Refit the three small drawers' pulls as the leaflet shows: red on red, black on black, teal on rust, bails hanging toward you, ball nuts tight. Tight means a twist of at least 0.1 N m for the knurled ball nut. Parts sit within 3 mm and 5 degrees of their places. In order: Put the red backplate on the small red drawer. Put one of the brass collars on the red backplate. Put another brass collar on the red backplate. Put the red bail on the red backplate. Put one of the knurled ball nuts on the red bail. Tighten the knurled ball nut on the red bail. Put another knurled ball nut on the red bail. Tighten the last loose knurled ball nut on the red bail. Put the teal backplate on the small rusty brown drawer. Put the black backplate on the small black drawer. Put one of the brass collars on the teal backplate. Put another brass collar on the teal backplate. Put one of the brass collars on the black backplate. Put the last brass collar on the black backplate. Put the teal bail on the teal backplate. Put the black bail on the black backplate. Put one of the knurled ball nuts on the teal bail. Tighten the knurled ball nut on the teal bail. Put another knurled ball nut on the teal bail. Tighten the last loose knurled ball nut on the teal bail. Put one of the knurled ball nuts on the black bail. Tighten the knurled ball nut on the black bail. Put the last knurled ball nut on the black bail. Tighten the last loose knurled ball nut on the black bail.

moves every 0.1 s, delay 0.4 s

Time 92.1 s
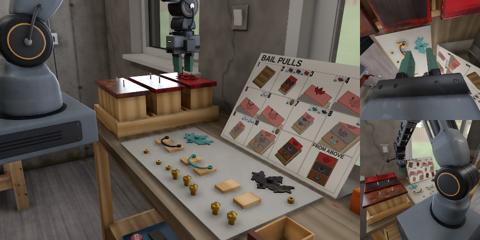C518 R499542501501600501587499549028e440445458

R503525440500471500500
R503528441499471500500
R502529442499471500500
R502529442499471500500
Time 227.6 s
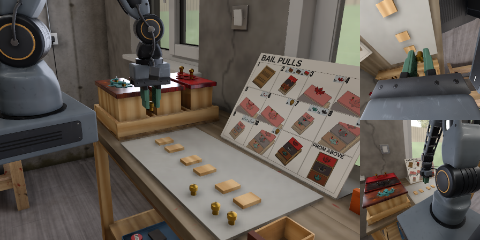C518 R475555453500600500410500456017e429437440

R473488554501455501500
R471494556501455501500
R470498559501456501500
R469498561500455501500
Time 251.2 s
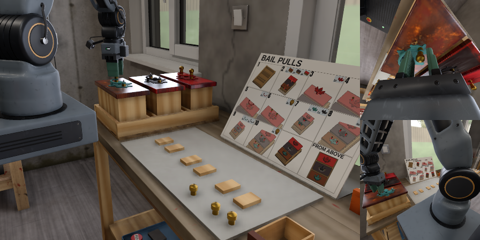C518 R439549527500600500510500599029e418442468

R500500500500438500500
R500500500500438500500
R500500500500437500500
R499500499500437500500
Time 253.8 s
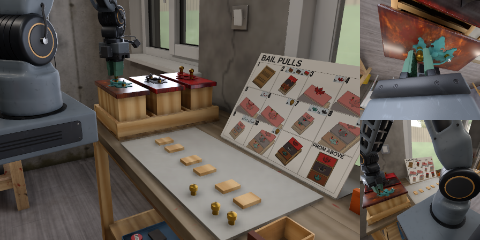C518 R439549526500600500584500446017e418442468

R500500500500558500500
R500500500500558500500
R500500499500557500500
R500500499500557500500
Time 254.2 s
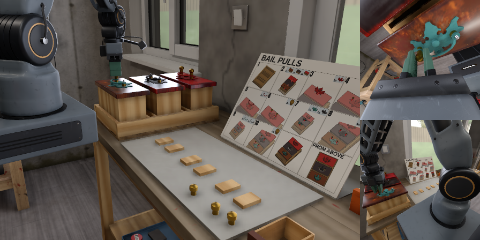C518 R439549527500600500509500400017e418442468

R500500499500558500500
R500500499500558500500
R500500499500557500500
R500500499500557500500
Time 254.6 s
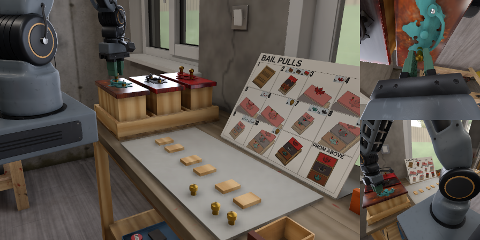C518 R440549527500600500433500426017e418442468

R500500499500557501500
R499500499500558501500
R499500499500558500500
R499500499500558500500
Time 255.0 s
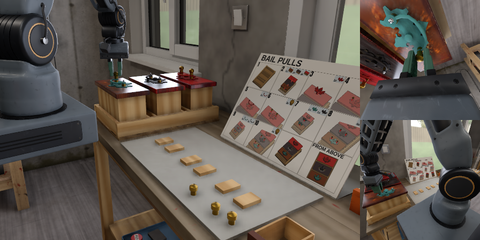C518 R440549527500600500400500501017e418442468

R499500500500557501500
R499500500500558501500
R499501500500558501500
R499501501500558500500
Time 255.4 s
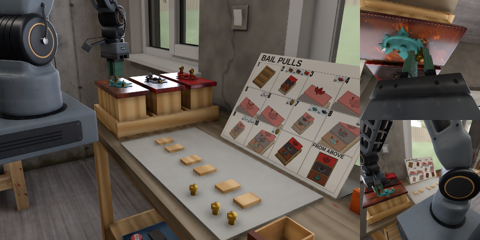C518 R440549527500600500433500574017e418442468

R499501501500557500500
R499500501500558500500
R499500501500558501500
R500500500500555501500
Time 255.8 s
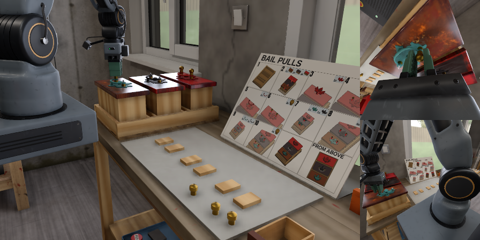C518 R440549526500600500510500600017e418442468

R500500500500535500500
hold
hold
R500500500500501500500
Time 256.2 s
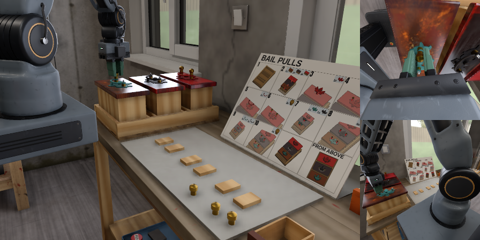C518 R439549527500600500580500560018e418442468

hold
hold
R500500500500514500500
R500500500500529500500
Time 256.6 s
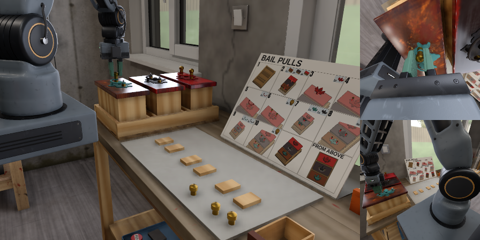C518 R439549527500600500594500534017e418442468

R500500500500536500500
R500500499500534500500
R500500499500521500500
R500501500500508500500
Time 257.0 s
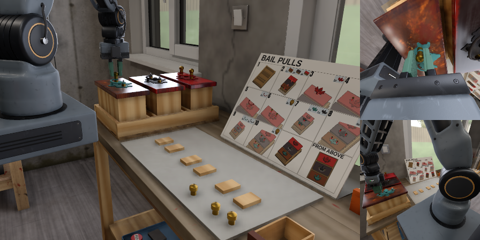C518 R439549527500600500595500532018e418442468

hold
hold
R500501500500500500514
R500501500500500500508
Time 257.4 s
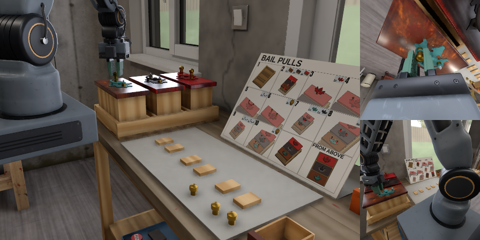C518 R440549526500600500599500484017e418442468

hold
hold
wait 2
R500499500
R501495500
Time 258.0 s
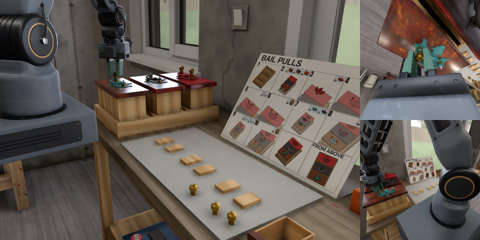C518 R440549526500600500598500482019e418442468

R502490498500498500503
R505486492500493500500
R509484483500487500500
R516485470500480500500
R523489458500474500500
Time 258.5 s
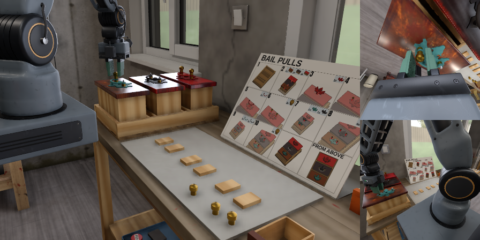C518 R439549526500600500598500482025e418442468

R528494447500470500500
R530498443500469500500
R530500440500467499500
R529501441499468499500
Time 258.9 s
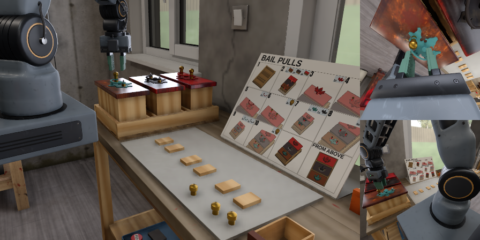C518 R443543520500600500600500500028e417439460

R529501441499468499500
R530501441499467500500
R531501442499467500500
R532504443499468499500
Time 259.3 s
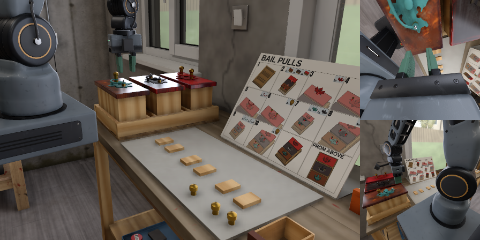C518 R455541496500600501590500543028e415435446

R531509445499468499500
R529516444499467500500
R528522444499467500500
R527525445499468499500
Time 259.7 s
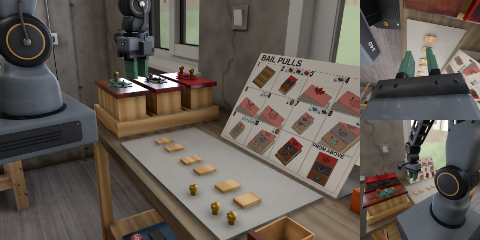C518 R467541472499600501561500580028e414434439

R528527445499468499500
R528529446499468499500
R529530447499467499500
R529530448499467499500
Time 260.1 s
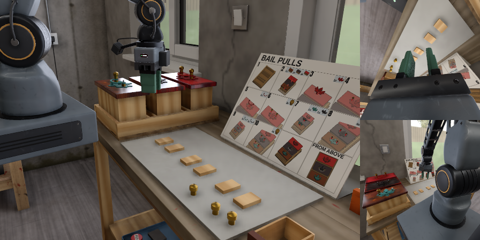C518 R478547449499600501519499598028e422435437

R528529447499468500500
R527530447499469500500
R523530454499473499500
R518530464499479499500
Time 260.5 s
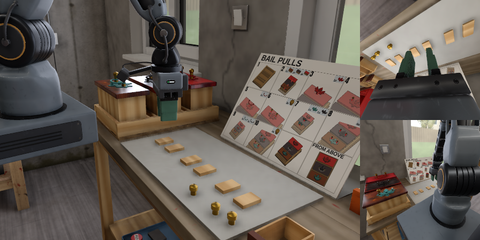C518 R489559426500600501472499596028e439441431

R511527477499487499500
R506524487500493500500
R503516495500497500500
R501508499
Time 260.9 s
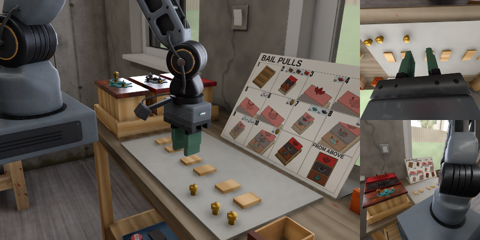C518 R499570407499600501438499578028e454452419

R500503500
hold
R500500500
hold
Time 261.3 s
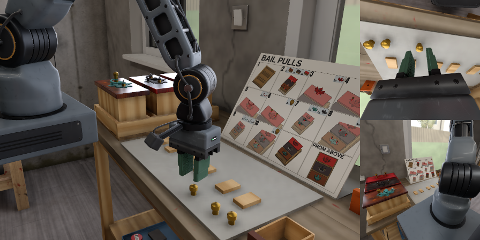C518 R503581399499600501425499566028e460459414

hold
hold
R500504500
R500509500
R500515500
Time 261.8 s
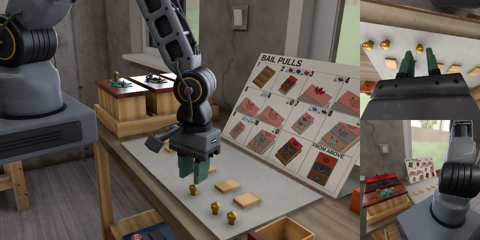C518 R503581399500600500425499566028e460459414

R501518499
R500515499
R500509500
R500504500
hold
